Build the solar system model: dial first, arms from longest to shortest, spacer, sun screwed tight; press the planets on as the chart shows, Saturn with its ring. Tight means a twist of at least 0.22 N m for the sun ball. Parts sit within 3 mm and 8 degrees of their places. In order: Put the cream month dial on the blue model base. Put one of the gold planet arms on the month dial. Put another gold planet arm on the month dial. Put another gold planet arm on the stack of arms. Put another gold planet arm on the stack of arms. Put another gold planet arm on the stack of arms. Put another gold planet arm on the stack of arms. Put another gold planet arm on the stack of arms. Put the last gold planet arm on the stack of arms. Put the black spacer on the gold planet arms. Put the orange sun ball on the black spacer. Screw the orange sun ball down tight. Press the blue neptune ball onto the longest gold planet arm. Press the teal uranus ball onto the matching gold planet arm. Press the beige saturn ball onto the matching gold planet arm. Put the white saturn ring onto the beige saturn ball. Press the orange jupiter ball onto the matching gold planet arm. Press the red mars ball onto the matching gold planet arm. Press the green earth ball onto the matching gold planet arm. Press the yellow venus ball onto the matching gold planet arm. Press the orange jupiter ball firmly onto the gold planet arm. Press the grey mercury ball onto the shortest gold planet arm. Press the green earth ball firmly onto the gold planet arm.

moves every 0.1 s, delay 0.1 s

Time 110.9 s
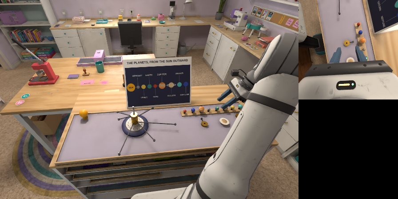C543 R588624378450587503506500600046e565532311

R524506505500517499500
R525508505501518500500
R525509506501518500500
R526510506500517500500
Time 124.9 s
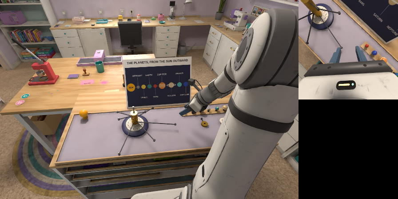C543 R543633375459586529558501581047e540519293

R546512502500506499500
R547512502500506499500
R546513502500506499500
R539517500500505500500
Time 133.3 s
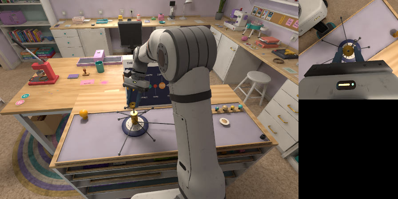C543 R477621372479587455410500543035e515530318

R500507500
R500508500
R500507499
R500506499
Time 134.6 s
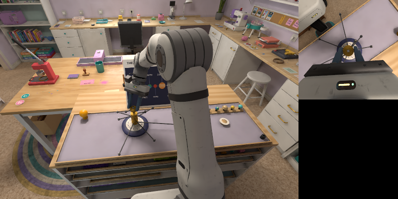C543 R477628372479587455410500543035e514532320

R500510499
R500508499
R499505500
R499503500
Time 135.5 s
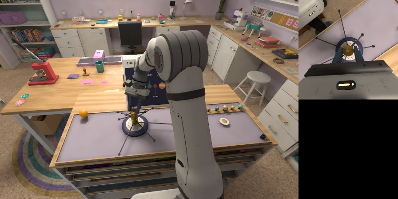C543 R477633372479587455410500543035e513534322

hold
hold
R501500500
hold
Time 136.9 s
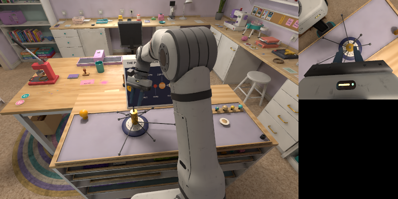C543 R482620374478587456410500544032e517531319

R547503493500505500500
R548507493499506500500
R549508493499506500500
R550507492500506500500
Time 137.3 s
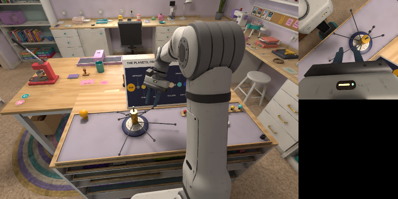C543 R502620372474587457414500552032e526527314

R550506492500505499500
R550505494500505499500
R549505495500506499500
R548506494500506499500
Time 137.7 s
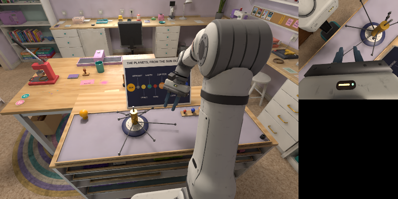C543 R524623369470587460419500559032e534526312

R547506493500505500500
R546506494500505500500
R546507495500506499500
R546506495500506499500
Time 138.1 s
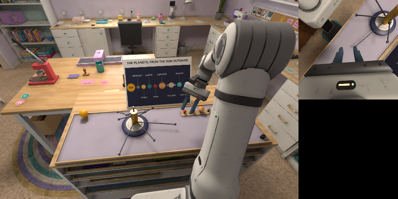C543 R545626366467586463425499566032e543526311

R547505495500506499500
R548506495500505500500
R548507495500505500500
R547508494500506499500
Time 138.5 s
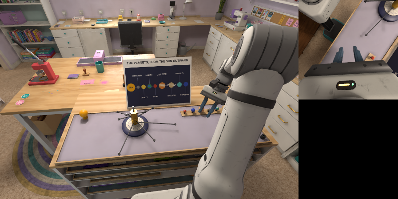C543 R565628364463587466431500573032e552529312

R547507492500506499500
R547506492500505500500
R547505494500506500500
R548506494500506499500
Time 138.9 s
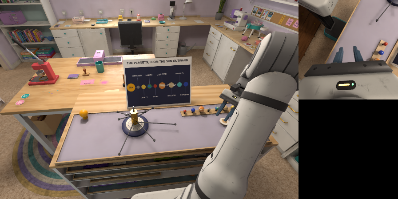C543 R586631361460587469438499578032e563533313

R549508494500505499500
R548508494500505499500
R547507494500506500500
R547506495500506500500
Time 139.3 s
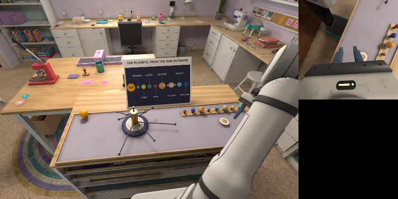C543 R607634358458587473445500584032e575539314

R548507495500506499500
R548508494500506499500
R546508492500505500500
R540512492500505500500
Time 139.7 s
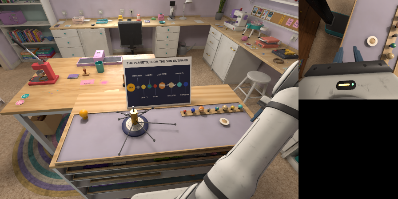C543 R628637355456587477453500588032e588549315

R532517494500504499500
R518520497500502499500
R507520498
R501516499
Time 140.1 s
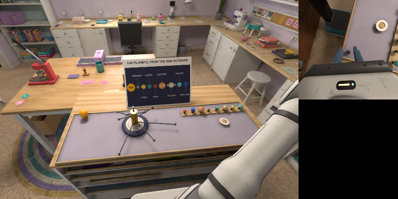C543 R642644353455587479458500591032e598559315

R500511500500500500500
hold
R500501500
hold
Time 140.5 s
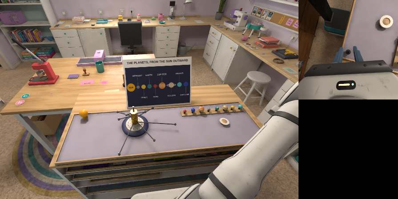C543 R643649353455587479458500591032e599561316

hold
R501504500500500500495
R502509499
R503513499
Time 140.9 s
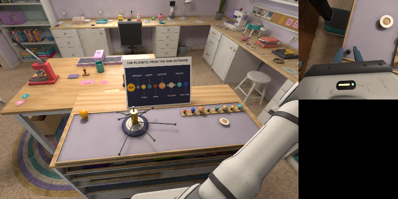C543 R643650353455587479458500591030e600561316

R502514499
R501512499
R501510499
R501507499
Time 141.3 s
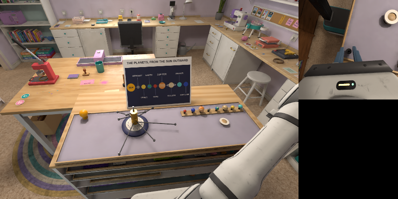C543 R644656352455587479458500591027e601564316

R501504500
hold
hold
R500500500500500500473
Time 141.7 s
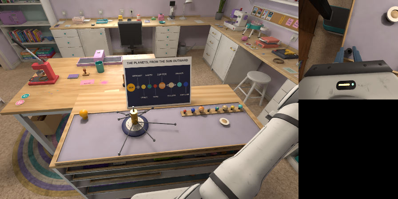C543 R644658352455587479458500591027e602565317

hold
hold
hold
hold
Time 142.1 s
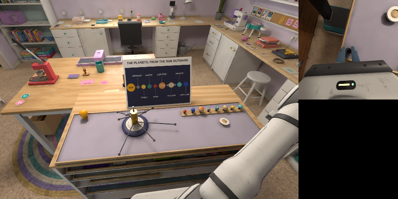C543 R644658352455587479458500591018e602565317

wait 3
R500494500
R501488500
R500482499
R499478498
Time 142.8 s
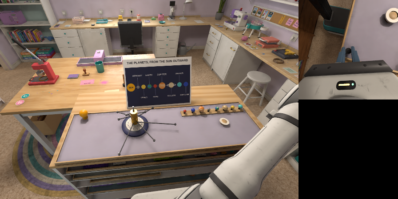C543 R644655352455587479458500591018e602564316

R498474499
R495472500500498500500
R483474500500493500500
R470477500500488500500
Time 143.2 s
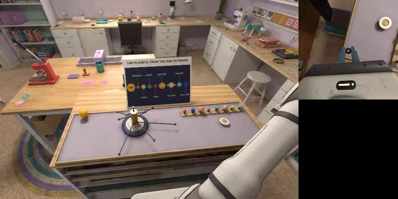C543 R643644352455587479457500590018e598559315

R460482503499485500500
R455486505499484500500
R453489505500483500500
R452489504500482501500
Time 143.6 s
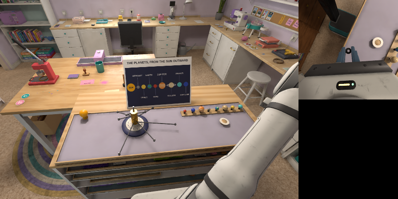C543 R627637353461587470439501580018e586547315

R453490504500482501500
R454491506500483501500
R455492507500483500500
R456493507500483500500
